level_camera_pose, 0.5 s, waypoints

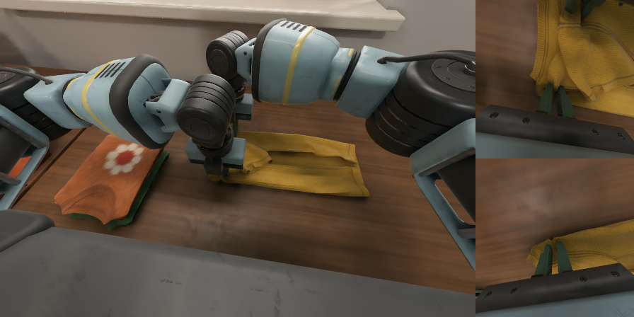R -20 359 325, -2 100 -7, 99 1 -14, 11. L -41 359 195, 1 100 7, 99 0 -14, 11. Base. Head 8 57. Camera 1115, 0 84 55, 100 0 0
R495590331498600493599501486011 L490590299501600507599500486011 B500500500 E500500

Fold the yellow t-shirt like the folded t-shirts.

R496591331499600493599500486007 L491590299501600507599500486007 E499500
